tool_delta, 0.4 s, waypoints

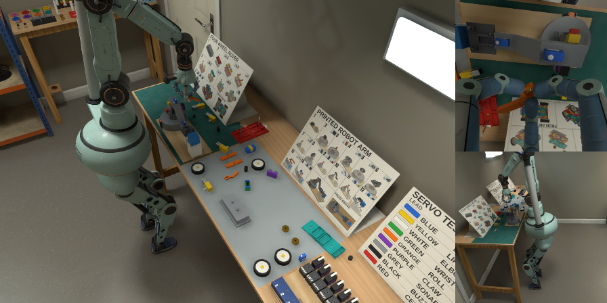R -190 963 1323, -6 100 -3, -8 2 100, 14, tips 0 -18 133, 11 6 130, -13 8 132. Base. Camera 2008, -1 70 71, 100 1 0

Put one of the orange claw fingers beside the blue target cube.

R478407527504501565486t500509494i497497498m507490493 B500499500
